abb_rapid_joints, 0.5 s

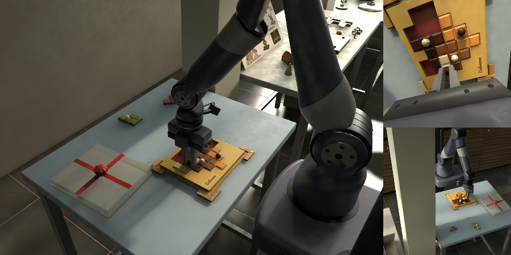R joints -11 33 111 0 36 -80, 403 68 30, 0 0 -100, -100 -1 0, 13. Torso joints 517. Base. Camera 2 622 660, 46 -65 -60, -81 -58 0
MoveAbsJ [-11.0,33.4,110.5,0.3,36.1,-79.5], vmax, fine, tool0;
g_MoveTo 12.8;
Set_torso [517.3];
Set_base [0.0,0.0,0.0];

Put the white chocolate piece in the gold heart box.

MoveAbsJ [-11.1,33.6,110.6,0.2,35.9,-79.0], vmax, fine, tool0;
g_MoveTo 31.8;
